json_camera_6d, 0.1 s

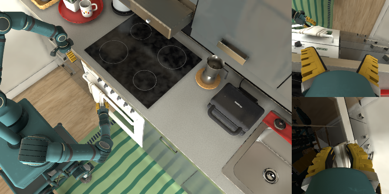R -316 58 1856, -23 -64 73, -97 9 -22, 31. L -481 -259 1587, -3 45 89, -71 -64 30, 87. Camera 2226, 3 -45 -89
{"right": {"position": [-0.316, 0.058, 1.856], "rotation": [-0.082, 0.761, 0.643, -0.971, 0.085, -0.224], "gripper": 0.031}, "left": {"position": [-0.481, -0.259, 1.587], "rotation": [-0.706, 0.622, -0.338, -0.707, -0.642, 0.295], "gripper": 0.087}}

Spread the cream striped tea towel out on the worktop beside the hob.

{"right": {"position": [-0.317, 0.057, 1.856], "rotation": [-0.078, 0.761, 0.644, -0.969, 0.092, -0.227], "gripper": 0.000}, "left": {"position": [-0.481, -0.259, 1.587], "rotation": [-0.706, 0.622, -0.338, -0.707, -0.642, 0.295], "gripper": 0.087}}
